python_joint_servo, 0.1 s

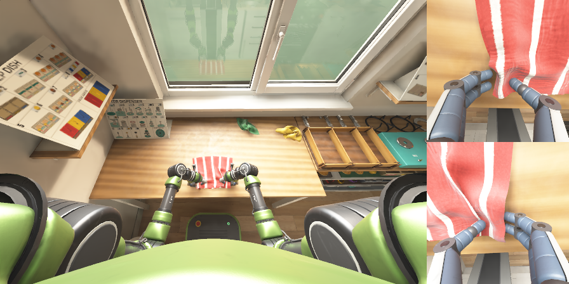R joints -8 -14 99 -137 80 -87, 361 -99 797, 1 4 -100, -1 -100 -4, 30, tips 0 -30 145, 12 17 146, -12 16 146. L joints -8 -15 100 -137 81 -88, 353 102 798, 0 -4 -100, 0 -100 4, 29, tips 0 28 145, 12 -18 146, -12 -18 146. Torso joints 717. Base. Head 0 58. Camera 100 0 1708, 53 0 -85, 0 -100 0
right.servo_j([-0.148, -0.250, 1.729, -2.398, 1.390, -1.520])
right.gripper.move(0.030)
right.move_thumb(0.000, -0.030, 0.145)
right.move_index(0.012, 0.017, 0.146)
right.move_middle(-0.012, 0.016, 0.146)
left.servo_j([-0.139, -0.264, 1.744, -2.396, 1.414, -1.531])
left.gripper.move(0.029)
left.move_thumb(0.000, 0.028, 0.145)
left.move_index(0.012, -0.018, 0.146)
left.move_middle(-0.012, -0.018, 0.146)
torso.move(0.717)
base.move(0.000, 0.000, 0.000)
head.move(-0.001, 1.013)

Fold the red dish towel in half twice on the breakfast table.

right.servo_j([-0.100, -0.254, 1.715, -2.324, 1.411, -1.576])
right.gripper.move(0.067)
right.move_thumb(0.000, -0.044, 0.146)
right.move_index(0.012, 0.040, 0.146)
right.move_middle(-0.012, 0.043, 0.146)
left.servo_j([-0.061, -0.264, 1.731, -2.325, 1.460, -1.604])
left.gripper.move(0.060)
left.move_thumb(0.000, 0.040, 0.145)
left.move_index(0.012, -0.039, 0.146)
left.move_middle(-0.012, -0.039, 0.146)
